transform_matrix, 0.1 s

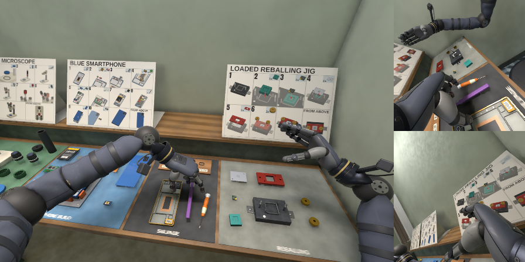R 589 -198 1008, 13 99 -6, 90 -10 42, 96, tips 15 -12 123, 21 106 124, 4 106 125, -13 107 122, -28 104 102. L 506 93 840, -4 -7 -100, -6 100 -6, 55, tips 15 0 124, 15 -96 126, 6 -44 74, -10 -41 66, -21 -40 59. Base. Camera 138 12 1325, 82 11 -56, 14 -99 0
right matrix: -0.407 0.904 0.132 0.589 0.109 -0.096 0.989 -0.198 0.907 0.417 -0.060 1.008; gripper: 0.096; thumb: 0.015 -0.012 0.123; index: 0.021 0.106 0.124; middle: 0.004 0.106 0.125; ring: -0.013 0.107 0.122; little: -0.028 0.104 0.102
left matrix: -0.997 -0.060 -0.044 0.506 -0.057 0.996 -0.068 0.093 0.048 -0.065 -0.997 0.840; gripper: 0.055; thumb: 0.015 0.000 0.124; index: 0.015 -0.096 0.126; middle: 0.006 -0.044 0.074; ring: -0.010 -0.041 0.066; little: -0.021 -0.040 0.059
base: 0.000 0.000 0.000

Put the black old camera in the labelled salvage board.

right matrix: -0.408 0.903 0.133 0.589 0.110 -0.096 0.989 -0.198 0.906 0.418 -0.060 1.008
left matrix: -0.987 -0.153 -0.053 0.508 -0.149 0.985 -0.083 0.097 0.065 -0.074 -0.995 0.838; gripper: 0.041; thumb: 0.015 -0.012 0.124; index: 0.015 -0.085 0.125; ring: -0.010 -0.041 0.065; little: -0.022 -0.040 0.058
